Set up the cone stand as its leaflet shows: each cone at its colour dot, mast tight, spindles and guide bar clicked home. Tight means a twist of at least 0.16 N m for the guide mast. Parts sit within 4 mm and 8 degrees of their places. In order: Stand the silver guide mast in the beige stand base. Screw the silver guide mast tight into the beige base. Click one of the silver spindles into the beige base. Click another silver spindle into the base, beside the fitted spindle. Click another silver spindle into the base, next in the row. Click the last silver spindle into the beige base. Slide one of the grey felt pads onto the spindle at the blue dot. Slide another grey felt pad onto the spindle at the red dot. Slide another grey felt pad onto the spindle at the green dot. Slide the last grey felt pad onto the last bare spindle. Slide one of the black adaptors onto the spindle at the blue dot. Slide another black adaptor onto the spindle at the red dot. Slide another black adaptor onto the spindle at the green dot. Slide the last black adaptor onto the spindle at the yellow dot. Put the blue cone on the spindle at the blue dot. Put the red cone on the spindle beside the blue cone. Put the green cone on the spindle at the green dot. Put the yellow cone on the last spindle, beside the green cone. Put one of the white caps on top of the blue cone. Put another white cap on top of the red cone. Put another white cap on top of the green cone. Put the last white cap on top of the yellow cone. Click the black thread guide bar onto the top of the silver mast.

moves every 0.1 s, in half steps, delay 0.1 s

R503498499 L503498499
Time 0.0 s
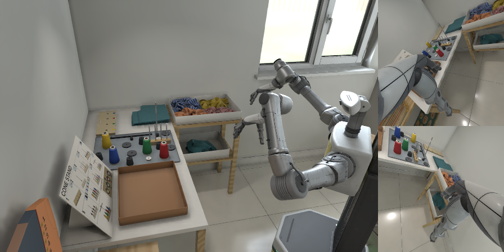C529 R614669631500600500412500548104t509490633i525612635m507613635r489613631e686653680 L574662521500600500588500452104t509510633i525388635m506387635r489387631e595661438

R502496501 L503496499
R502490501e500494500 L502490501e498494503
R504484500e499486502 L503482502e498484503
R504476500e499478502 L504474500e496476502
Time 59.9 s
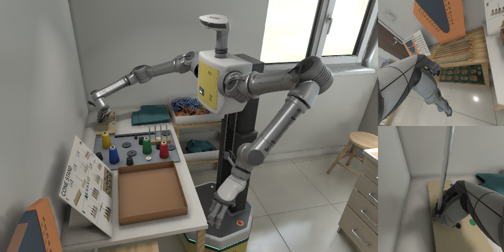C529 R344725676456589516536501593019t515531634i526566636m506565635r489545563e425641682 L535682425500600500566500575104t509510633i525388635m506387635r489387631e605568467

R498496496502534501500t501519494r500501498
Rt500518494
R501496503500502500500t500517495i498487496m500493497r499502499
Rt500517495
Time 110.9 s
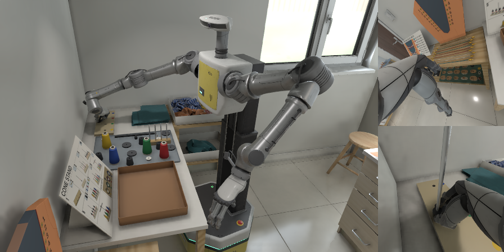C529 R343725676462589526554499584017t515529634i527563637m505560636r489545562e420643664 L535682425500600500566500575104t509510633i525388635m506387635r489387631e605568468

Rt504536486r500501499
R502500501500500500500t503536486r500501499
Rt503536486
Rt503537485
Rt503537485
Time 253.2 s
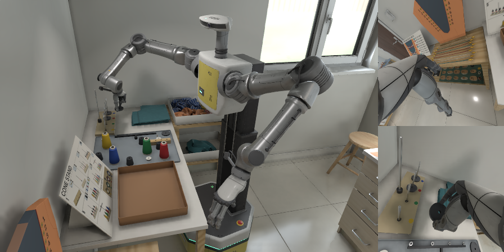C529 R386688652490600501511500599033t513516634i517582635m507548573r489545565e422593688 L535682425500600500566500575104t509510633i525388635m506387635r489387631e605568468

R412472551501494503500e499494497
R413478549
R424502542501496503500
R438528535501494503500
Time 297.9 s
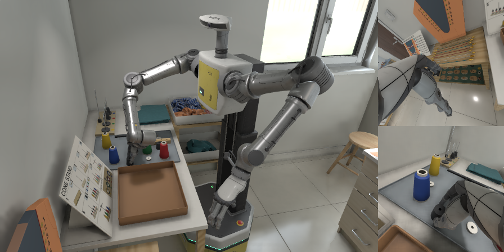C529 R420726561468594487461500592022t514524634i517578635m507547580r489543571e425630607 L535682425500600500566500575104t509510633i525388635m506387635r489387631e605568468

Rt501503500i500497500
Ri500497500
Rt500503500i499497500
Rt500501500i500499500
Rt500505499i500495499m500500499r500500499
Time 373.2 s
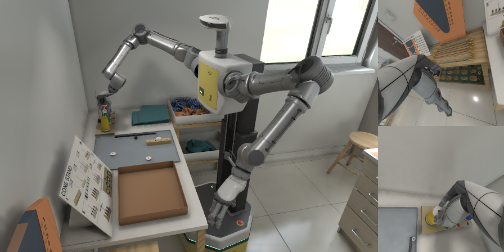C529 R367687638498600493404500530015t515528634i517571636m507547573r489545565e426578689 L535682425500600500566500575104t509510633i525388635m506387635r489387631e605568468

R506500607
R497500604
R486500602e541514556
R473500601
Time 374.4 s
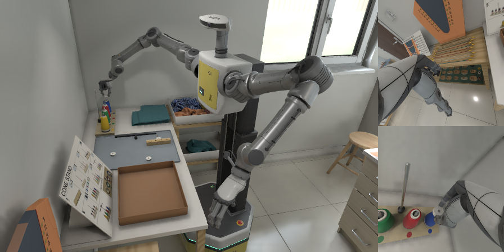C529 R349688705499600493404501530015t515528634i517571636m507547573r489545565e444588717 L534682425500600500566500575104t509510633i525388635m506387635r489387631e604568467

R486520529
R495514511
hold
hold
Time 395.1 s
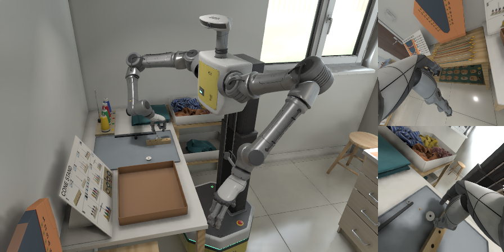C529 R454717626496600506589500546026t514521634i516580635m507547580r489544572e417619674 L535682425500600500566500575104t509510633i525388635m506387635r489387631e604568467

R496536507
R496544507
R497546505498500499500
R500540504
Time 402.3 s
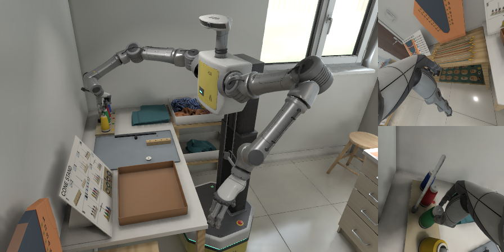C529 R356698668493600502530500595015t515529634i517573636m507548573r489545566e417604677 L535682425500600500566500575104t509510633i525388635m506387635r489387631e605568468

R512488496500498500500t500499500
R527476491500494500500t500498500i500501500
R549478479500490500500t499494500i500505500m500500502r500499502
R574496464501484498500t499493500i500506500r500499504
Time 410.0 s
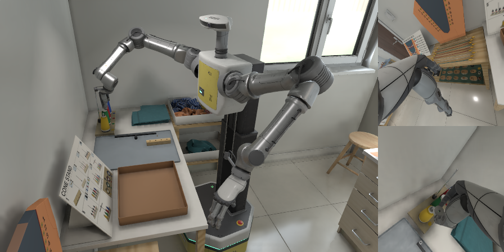C529 R364683643495600496446500584015t515529634i516572635m507548573r489545565e421583681 L535682425500600500566500575104t509510633i525388635m506387635r489387631e605568468

R470536529t500504499
R491538511t500504499
R501524503t499504499
Rt499504500
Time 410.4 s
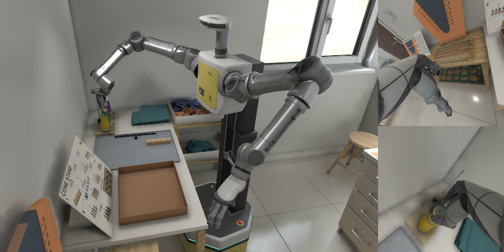C529 R359690648495600496446500584015t515529634i516572635m507548573r489545565e420587682 L534682425500600500566500575104t509510633i525388635m506387635r489387631e605568468

Rt499504500
Rt499504499
Rt499505499i501496499
Rt499505499
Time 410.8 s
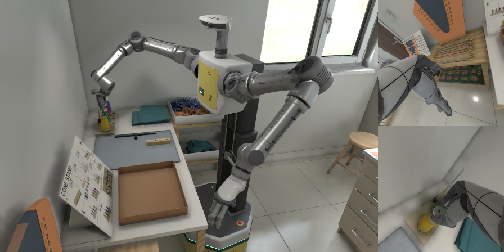C529 R359690648494600496446500584015t515529634i516571635m507548573r489545565e420588681 L535682425500600500566500575104t509510633i525388635m506387635r489387631e605568468

Rt499504499
Rt499504499
R503500502t499504499
R509510501t499504499
R513518498t499504499
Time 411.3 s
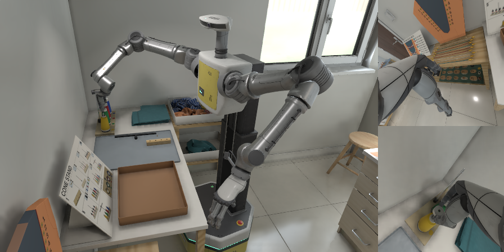C529 R359691648494600496446500584015t515529634i517572635m507548573r489545565e420588681 L535682425500600500566500575104t509510633i525388635m506387635r489387631e605568468

R511520497t499504499
R504520500t499504499
R502522501t499505499
R502524501t499504499
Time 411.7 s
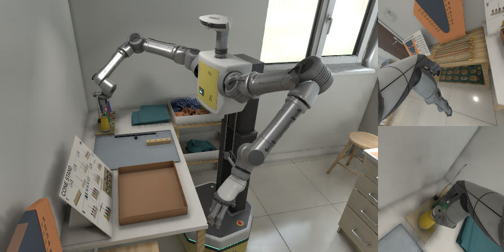C529 R361695647494600496446500584015t515529634i517572635m507548573r489545565e419590680 L535682425500600500566500575104t509510633i525388635m506387635r489387631e605568468

R502516501t499504499
Rt499504499
Rt499504499
Rt499504499
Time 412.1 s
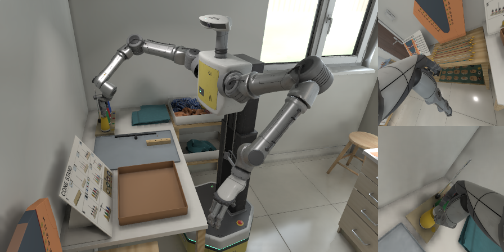C529 R361699647494600496446500584014t515529634i517572635m507548573r489545565e419592679 L535682425500600500566500575104t509510633i525388635m506387635r489387631e605568468

Rt499504499
Rt499504499
Rt499502500i500498500
R501496503t500500501i500500501
Rt500499500i500501500
R502496501
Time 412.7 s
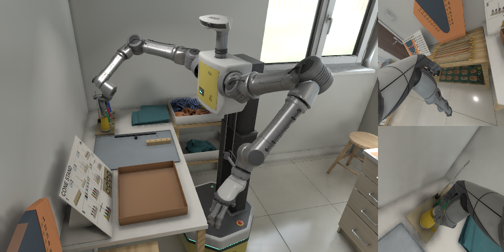C529 R361698647494600496446500584015t515529634i517573636m507548573r489545565e419592679 L535682425500600500566500575104t509510633i525388635m506387635r489387631e605568468

R502488501t500499499i500501499
R501472503t500498500i500501500
R501464503t499495500i500505500
R502466501t499494500i500506500m500500502r500499503e504476500
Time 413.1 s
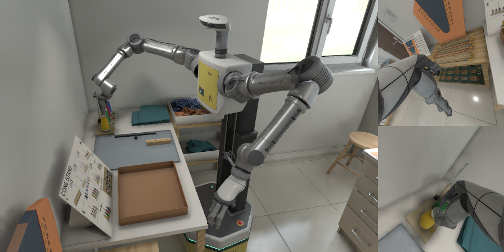C529 R360694647494600496446500584018t515527634i517574635m507548573r489545565e419591680 L534682425500600500566500575104t509510633i525388635m506387635r489387631e605568468

R502476501t499495500m500499505r500499505e502482497
R502488501m500499506r500499505e499496497
Ri500501500r500499504
hold
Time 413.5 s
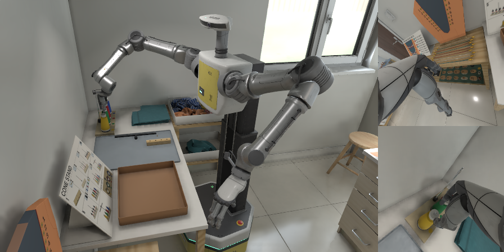C529 R361690647494600496446500584025t514522634i517580635m507547578r489544570e420587681 L535682425500600500566500575104t509510633i525388635m506387635r489387631e604568467

Rt500499500
Rt500499501i500502501m500500502
Rt499492502i501510502m499501513
Rt497482502i504519502m498510534
Rt496474499i507526499m499540549
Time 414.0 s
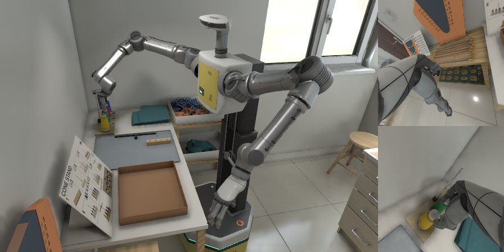C529 R361690647494600496446500584034t513517635i517586637m507546588r489543571e420587681 L535682425500600500566500575104t509510633i525388635m506387635r489387631e604568467

Rt496477498i506518499m501562541
Ri505513497m502548520
Ri503506499m501531504
hold
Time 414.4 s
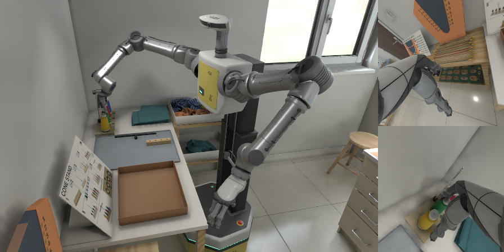C529 R361690647494600496446500584100t509491633i524610635m507604635r489543571e420587681 L535682425500600500566500575104t509510633i525388635m506387635r489387631e604568467

hold
hold
R501468503t501505501i500494501m500496500
R503440502500498500500t501508501i500491501m500492500
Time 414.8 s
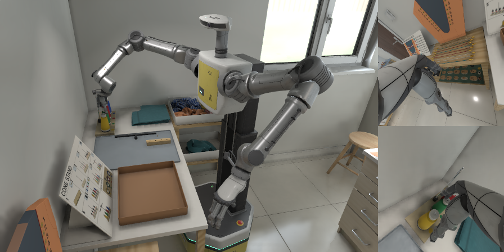C529 R361690647494600496446500584104t509490633i526613635m506612636r489543571e420587681 L535682425500600500566500575104t509510633i525388635m506387635r489387631e604568467

R518448497501488498500t502511500i500489500m500489499
R534474491501476498500t502510500i500490500m500489500
R541502490501468498500t502509500i500490500m500489500
R543520487501466498500t501509500i500489500m500489500
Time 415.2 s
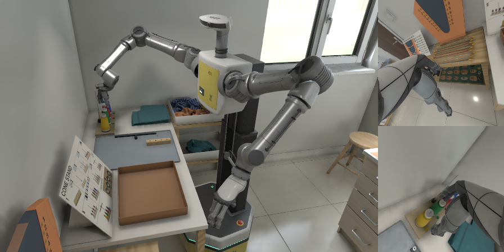C529 R365681646495600496436500577080t511503634i526599636m506599635r489543571e424581686 L535682425500600500566500575104t509510633i525388635m506387635r489387631e605568467

R546528486501466498500t502510500i500489500m500489500
R547528485501464498500t502510500i500489500m500489500
R548528487500464500500t502510500i500490500m500489500
R548528487500466500500t502510500i500489500m500489500
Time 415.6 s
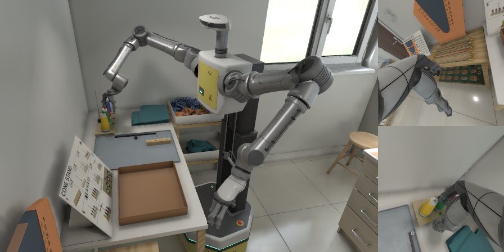C529 R375687642497600497417499556054t513515634i526585636m506585635r489543571e426581690 L534682425500600500566500575104t509510633i525388635m506387635r489387631e604568467

R548528487501466498500t502509500i500495500m500495500
R546528486501464498500t500502500i500496500m500495500e501504503
R546528486501464498500t500503500
R546528486501466498500t500501500i500497500m500499500
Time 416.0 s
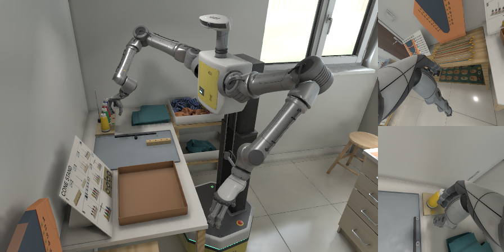C529 R386694639498600497405499532038t514523634i526577636m506577635r489543571e426582692 L535682425500600500566500575104t509510633i525388635m506387635r489387631e604568467

R548528487500466500500t500504499i500497499m500499499r500501498
R548526487500464500500t500501500i500500499m501500500r500501500
R548528487500464500500t500501500i500501500r500500501
R546528486500464500500m500500501
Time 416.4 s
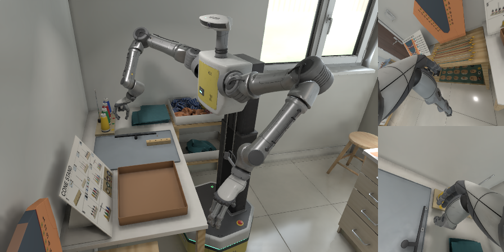C529 R396700635499600498400500505034t514526634i526575635m507576635r489544570e427585693 L535682425500600500566500575104t509510633i525388635m506387635r489387631e604568467

R546528486501466498500
R547528485500466500500e499526509
R548528487502464501500e502532513
R548526487502464501500e502530513
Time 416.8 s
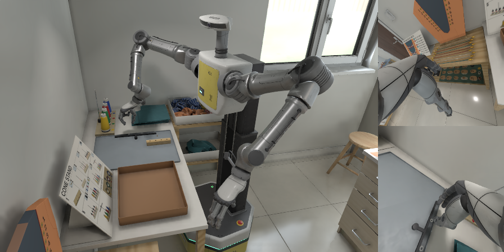C529 R406707632500600499402500478034t514526634i526576635m507576636r489543572e426589695 L535682425500600500566500575104t509510633i525388635m506387635r489387631e604568467

R545526488500468500500e504532517
R540526489498472499500e506534518
R528530494498480499500e505538515
R514532497500490500500e500538507
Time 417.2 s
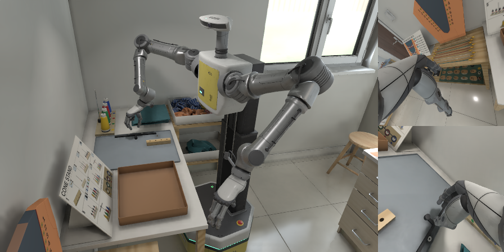C529 R415712629500600500410500457034t514526634i526576635m507576636r489543572e427596698 L535682425500600500566500575104t509510633i525388635m506387635r489387631e604568467

R504522500500496500500e499526502
R502506501
hold
hold
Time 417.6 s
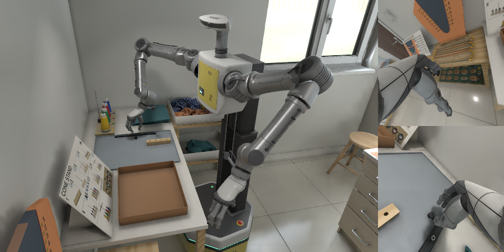C529 R416717628500600500412500453034t514526634i526576635m507576636r489543572e427602699 L535682425500600500566500575104t509510633i525388635m506387635r489387631e604568467

hold
R499520502e506532513
R500540500e516564524
R501548503e523578528
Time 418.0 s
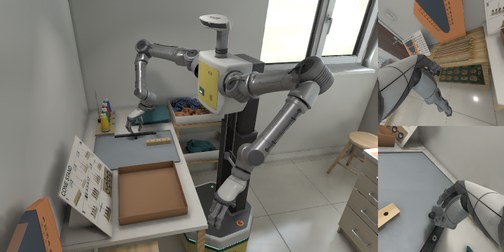C529 R416720628500600501412500453034t514526634i526576635m507576636r489543572e428604700 L535682425500600500566500575104t509510633i525388635m506387635r489387631e604568467

R501546503e527574533
R501538503e525562528
R501528503e521546520
R501516503e514530511
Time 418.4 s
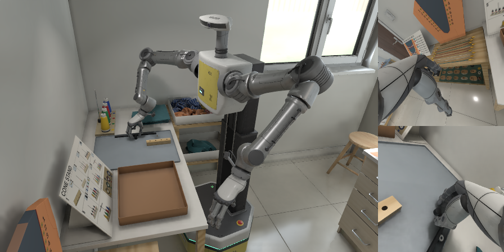C529 R416729628501600501412501453034t514526634i526576635m507576636r489543572e432619706 L535682425500600500566500575104t509510633i525388635m506387635r489387631e604568467

Re506510506
R502500501
hold
hold
hold
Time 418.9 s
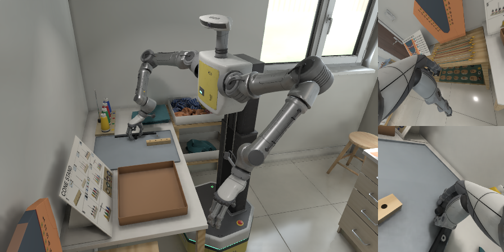C529 R416730628500600500412500453034t514526634i526576635m507576636r489543572e434623708 L535682425500600500566500575104t509510633i525388635m506387635r489387631e604568467

hold
R503498499
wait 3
Rt500503500i500496500m500496500
Rt501504500i500495500m500494500
Rt501504500i500495500
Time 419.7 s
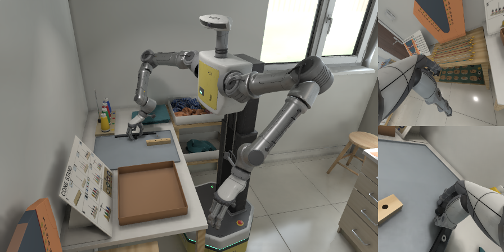C529 R416730628500600500412500453033t515526634i526575635m507575636r489543572e434623708 L535682425500600500566500575104t509510633i525388635m506387635r489387631e604568467

Rt501504500i500495500m500494500
Ri500495500m500494500
Rt500503501i500495500m500494500
Rt501503501i500495500m500494500
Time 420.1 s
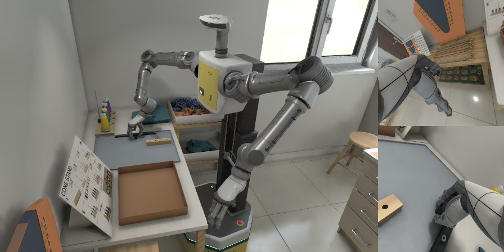C529 R416730628500600500412500453021t515531634i526568636m507567636r489543572e434623707 L535682425500600500566500575104t509510633i525388635m506387635r489387631e604568467

Rt501504500i500495500m500495500
Rt500502499i500499500m500498499
Rt501509497i499497498m500496497r500500498
Rt501516495i499495497m500493495r500500497
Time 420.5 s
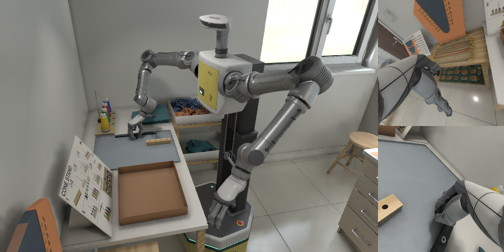C529 R416730628500600500412500453014t516533635i526563636m507563637r489543572e434623708 L535682425500600500566500575104t509510633i525388635m506387635r489387631e604568467

Rt502520494i499493497m499490495r500500497
Rt501515496i499495499m499492497r500500497
Rt500511497i499496499m500493497r500500497
Rt500510497r500500497
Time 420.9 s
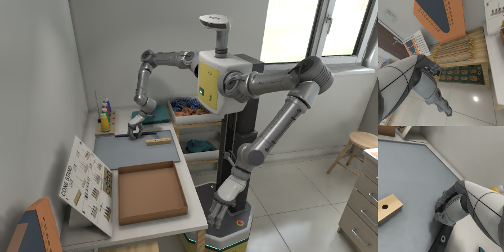C529 R416730628500600500412500453011t516536634i526562634m506563635r489543569e434623708 L535682425500600500566500575104t509510633i525388635m506387635r489387631e604568467

Rt500511497r500500497
Rt500511497r500501497
R501486503t500511497m499493497r500501497
R501464503t500512497r500501497
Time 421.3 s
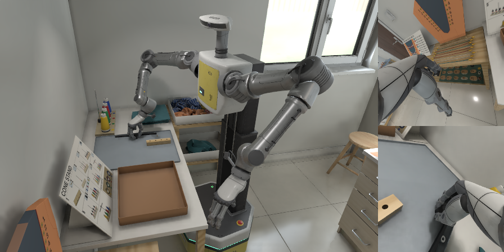C529 R416730628500600500412500453012t516535634i525562635m507563635r489544564e434623708 L535682425500600500566500575104t509510633i525388635m506387635r489387631e604568467

R491450511500510500500t500512497
R475450529500524500500t500511497r500501498
R464454543500532500500t500511496
R459456550500536500500t500511496r500502499
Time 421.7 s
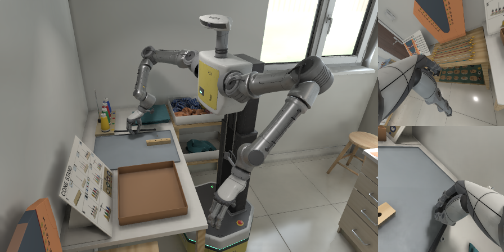C529 R414721631500600500408500461011t516535634i525562635m506563635r489545561e436616711 L535682425500600500566500575104t509510633i525388635m506387635r489387631e604568467

R458458549500536500500t500512496
R459458550500536500500t500512497
R459458550500538500500t500511497
R459456547500538500500t500511497
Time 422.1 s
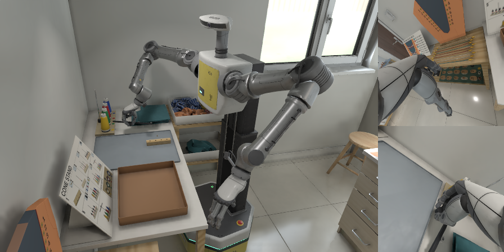C529 R404712642500600500401500487011t516535634i525562635m506563635r489547560e439609715 L535682425500600500566500575104t509510633i525388635m506387635r489387631e604568467

R459456547500536500500t500513496m500492497
R459458550502536501500t500515495i499495498m500491496
R459458550502538501500t499511497i499496499m500493497
R459458547500536500500t499512497e503474499
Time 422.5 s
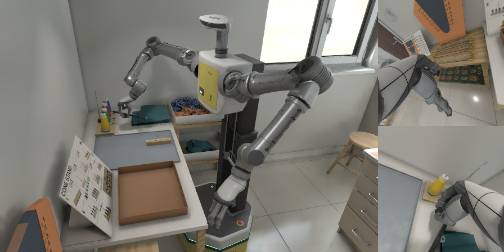C529 R395702652500600499401500516011t516535634i525562635m507563635r489547560e442602718 L535682425500600500566500575104t509510633i525388635m506387635r489387631e604568467

R458458549500536500500t499511497
R458456549500538500500t499511497
R459456550503538499500t499511497
R460458548503536499500t499512496
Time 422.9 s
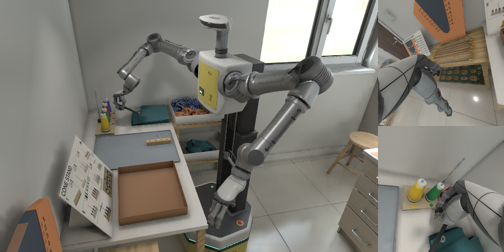C529 R386694661500600499408500540011t516535634i525562635m507563635r489547560e444597718 L535682425500600500566500575104t509510633i525388635m506387635r489387631e604568467

R459458547500536500500t499514495i499495498m499492496
R459458547500536500500t499512496i499496498m499492497
R459456547502536501500t499511497m500493497
R459456547502536501500t499511497
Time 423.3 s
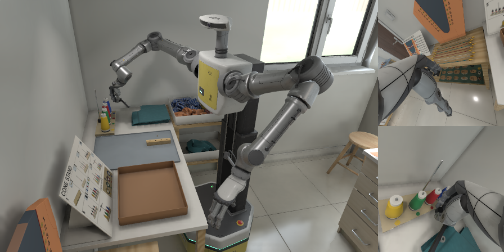C529 R376684673500600499426501567011t516536634i525562635m506563635r489547560e444595718 L535682425500600500566500575104t509510633i525388635m506387635r489387631e604568467

R452452543500536500500t499511497m500492497
R439444533500534500500t499514496i499495499m499492496
R427438516502528501500t499512496i500496499
R422436494502516501500t499514496i499495499
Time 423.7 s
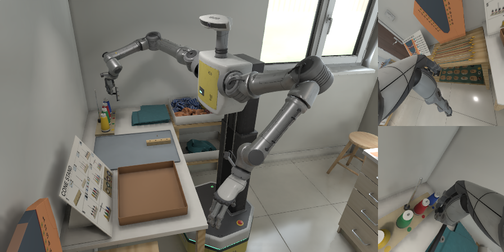C529 R364673682500600499447501585011t516535634i525562634m507563635r489547560e441594715 L535682425500600500566500575104t509510633i525388635m506387635r489387631e604568467

R423438476502508501500t499515495i499494498m500491496
R427444469t499516495
R441460473t499516495
R462486481t499516495
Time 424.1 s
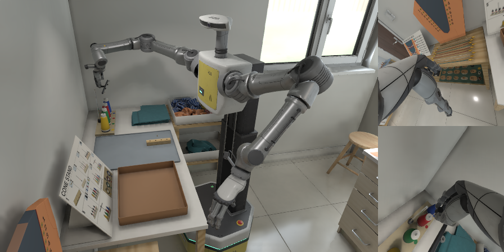C529 R347660679501600499455501589011t516536634i525562635m507563635r489547560e431595704 L534682425500600500566500575104t509510633i525388635m506387635r489387631e604568467

R480502490t499516495
R492502497t498513496i499495498m500492496
Rt498510497i499496499m500493497
Rt498510497
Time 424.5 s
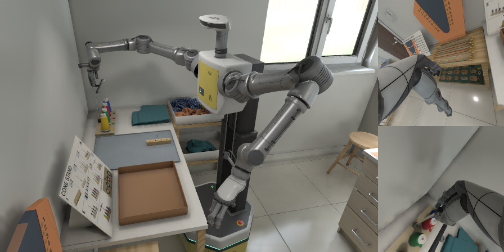C529 R341659676501600500454500589011t516536634i525562635m507563635r489547560e427596698 L534682425500600500566500575104t509510633i525388635m506387635r489387631e605568468

Rt498510497i499497499
Rt498511497
Rt498511497
Rt498511497
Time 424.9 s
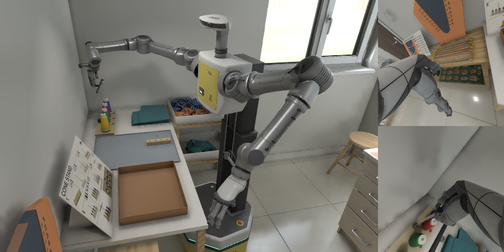C529 R341659676500600500454500589011t516535634i525562635m507563635r489547560e427596698 L535682425500600500566500575104t509510633i525388635m506387635r489387631e605568468

Rt497511497
R503506499503498499500t497511497
R504518498506494499500t497511497
R504524498506492499500t497511497
